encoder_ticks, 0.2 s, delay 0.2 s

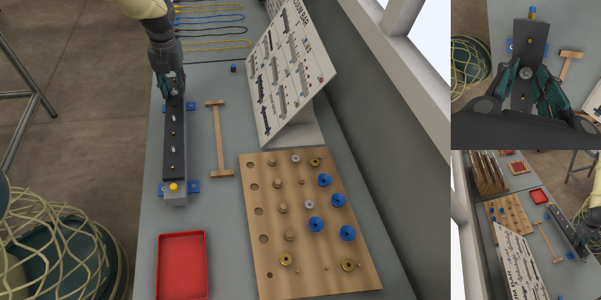R joints 143 3 23 106 -24 -42 -17, 702 -40 93, 0 0 -100, 79 -61 0, 35. Torso joints 530. Camera 485 -692 668, 31 52 -80, 84 -54 -3
3675,2078,2314,3255,1775,1567,1859,35,530

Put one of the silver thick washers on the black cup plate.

3689,2083,2320,3252,1780,1548,1856,35,530
